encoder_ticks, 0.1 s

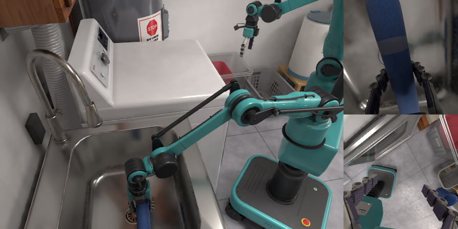R joints 9 12 122 0 90 -9, 479 -250 967, 0 0 -100, 0 -100 0, 116. L joints 54 77 119 0 90 -100, 458 773 711, 0 0 -100, -72 -70 0, 54. Torso joints 103. Camera 63 1105 1631, 45 -62 -65, -82 -57 -2
2155,2186,3433,2048,3072,1941,116,2666,2925,3402,2049,3070,909,54,103

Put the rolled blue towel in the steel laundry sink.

2155,2182,3426,2048,3071,1940,116,2667,2917,3401,2049,3070,909,47,91
